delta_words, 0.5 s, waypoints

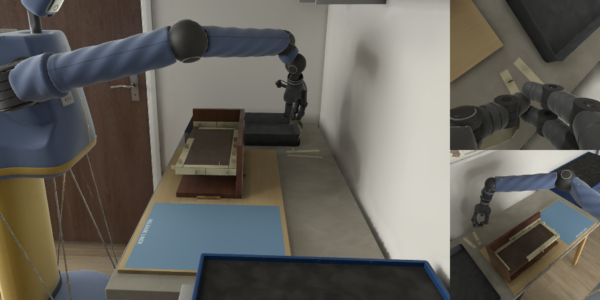R 284 461 1662, 10 88 45, 65 -41 64, 0, tips 0 -5 176, 15 6 177, -15 5 178. Base. Camera 649, 0 34 94, 100 0 0

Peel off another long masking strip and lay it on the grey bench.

R right 42 down 80 away 2 tipaway 3 cw 6 tipleft 2t500505498i500498499m500493497 B500500500
